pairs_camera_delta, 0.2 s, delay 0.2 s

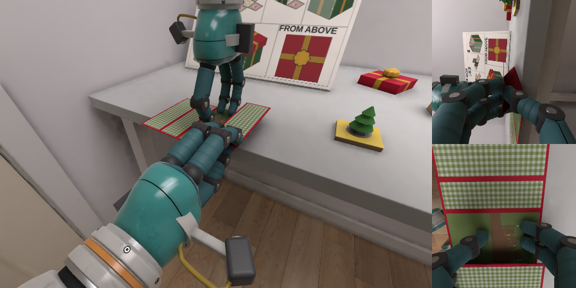R 5 -52 314, 0 79 62, 50 -54 68, 40, tips 0 -29 145, 12 28 146, -12 28 146. L 13 0 235, 50 -53 68, 0 79 62, 0, tips 0 5 145, 12 -8 146, -12 -7 147. Base. Head 8 38. Camera 170, 0 -79 -61

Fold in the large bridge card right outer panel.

R: position x=+0 y=+1 z=+1 rotation rx=-0.3 ry=+0.0 rz=+0.0 grip=+1 thumb thumb_x=+0 thumb_y=+0 thumb_z=+0 index index_x=+0 index_y=+2 index_z=+1 middle middle_x=+0 middle_y=+1 middle_z=+1 | L: position x=+3 y=-1 z=-4 rotation rx=-0.1 ry=-0.1 rz=+0.1 thumb thumb_x=+0 thumb_y=-14 thumb_z=-7 index index_x=+0 index_y=+10 index_z=-4 middle middle_x=+0 middle_y=+13 middle_z=-5 | base forward=+0 left=+0 turn_left=+0.0 | head pan=-0.1 tilt=-0.1
